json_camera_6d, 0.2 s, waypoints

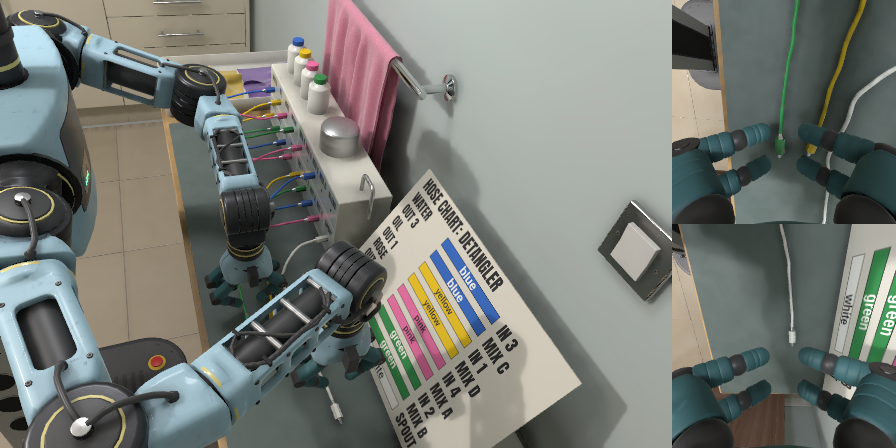R -7 219 752, -10 71 69, 94 -17 31, 24, tips 19 -20 109, 19 20 109, -19 20 109, -19 -20 109. L -162 133 928, -12 69 71, 91 -21 35, 23, tips 19 20 109, 19 -19 109, -19 -20 109, -19 20 110. Base. Camera 1590, 10 -71 -69
{"right": {"position": [-0.007, 0.219, 0.752], "rotation": [-0.339, -0.682, 0.648, 0.935, -0.168, 0.312], "gripper": 0.024, "thumb": [0.019, -0.020, 0.109], "index": [0.019, 0.020, 0.109], "middle": [-0.019, 0.020, 0.109], "ring": [-0.019, -0.020, 0.109]}, "left": {"position": [-0.162, 0.133, 0.928], "rotation": [-0.391, -0.689, 0.610, 0.913, -0.207, 0.351], "gripper": 0.023, "thumb": [0.019, 0.020, 0.109], "index": [0.019, -0.019, 0.109], "middle": [-0.019, -0.020, 0.109], "ring": [-0.019, 0.020, 0.110]}, "base": [0.000, 0.000, 0.000]}

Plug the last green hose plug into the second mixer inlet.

{"right": {"position": [-0.007, 0.219, 0.752], "rotation": [-0.339, -0.681, 0.649, 0.935, -0.168, 0.312], "gripper": 0.024, "thumb": [0.019, -0.020, 0.109], "index": [0.019, 0.021, 0.109], "middle": [-0.019, 0.021, 0.109], "ring": [-0.019, -0.021, 0.109]}, "left": {"position": [-0.164, 0.145, 0.930], "rotation": [-0.356, -0.692, 0.628, 0.928, -0.181, 0.327], "gripper": 0.023, "thumb": [0.019, 0.020, 0.109], "index": [0.019, -0.019, 0.109], "middle": [-0.019, -0.020, 0.109], "ring": [-0.019, 0.020, 0.109]}, "base": [0.000, 0.000, 0.000]}
